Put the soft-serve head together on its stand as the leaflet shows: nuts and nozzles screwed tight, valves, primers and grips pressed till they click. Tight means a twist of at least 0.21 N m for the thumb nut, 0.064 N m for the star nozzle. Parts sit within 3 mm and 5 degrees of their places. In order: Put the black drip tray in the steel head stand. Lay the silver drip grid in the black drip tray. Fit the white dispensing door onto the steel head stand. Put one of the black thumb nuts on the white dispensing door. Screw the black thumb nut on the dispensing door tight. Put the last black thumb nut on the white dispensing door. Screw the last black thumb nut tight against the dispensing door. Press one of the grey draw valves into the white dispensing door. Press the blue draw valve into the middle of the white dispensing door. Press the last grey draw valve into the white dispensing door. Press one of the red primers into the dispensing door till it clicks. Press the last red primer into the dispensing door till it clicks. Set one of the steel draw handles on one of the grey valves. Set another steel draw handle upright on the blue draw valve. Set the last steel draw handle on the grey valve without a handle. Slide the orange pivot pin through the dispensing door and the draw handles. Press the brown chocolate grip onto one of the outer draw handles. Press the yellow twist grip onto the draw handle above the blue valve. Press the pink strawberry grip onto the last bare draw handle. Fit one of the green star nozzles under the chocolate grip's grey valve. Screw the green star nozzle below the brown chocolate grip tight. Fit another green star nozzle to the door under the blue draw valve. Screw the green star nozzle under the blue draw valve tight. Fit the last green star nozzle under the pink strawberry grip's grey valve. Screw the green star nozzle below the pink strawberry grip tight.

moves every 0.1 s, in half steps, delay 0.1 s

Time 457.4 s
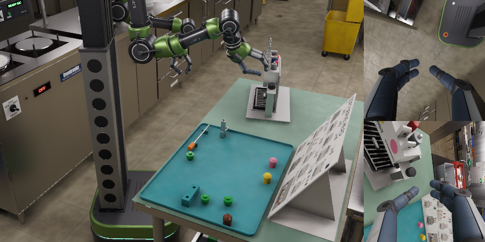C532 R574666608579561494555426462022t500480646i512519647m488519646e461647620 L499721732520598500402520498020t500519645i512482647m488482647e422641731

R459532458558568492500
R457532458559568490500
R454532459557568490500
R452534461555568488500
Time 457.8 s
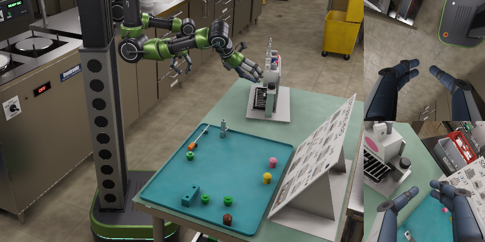C532 R568672600577562484528445421022t500480646i512519647m488519646e452648622 L499721732520598500402520498020t500519645i512482647m488482647e422641731

R450536461555568489500
R448536462554566493500
R450536463555566502500
R451534465552566513500
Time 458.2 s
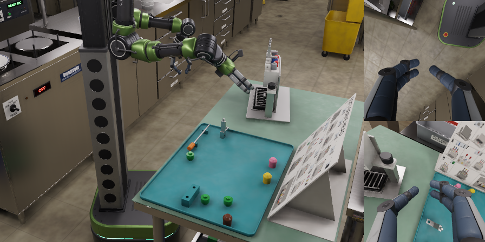C532 R560678593571565474490473404022t500480646i512519647m488519646e442647627 L499721732520598500402520498020t500519645i512482647m488482647e422641731

R453530467552566526500
R455528468549566533500
R457528468549566535500
R457530466544568536500
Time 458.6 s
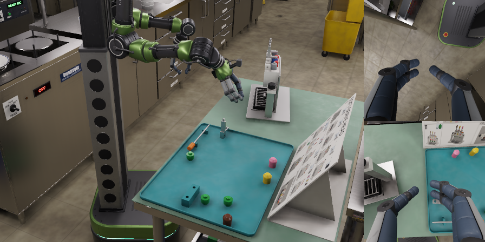C532 R551684587550582473455498411022t500480646i512519647m488519646e441646629 L499721732520598500402520498020t500519645i512482647m488482647e422641731

R455532468542568538500
R455534470537568541500
R456534472531566540500
R461534477526560537500
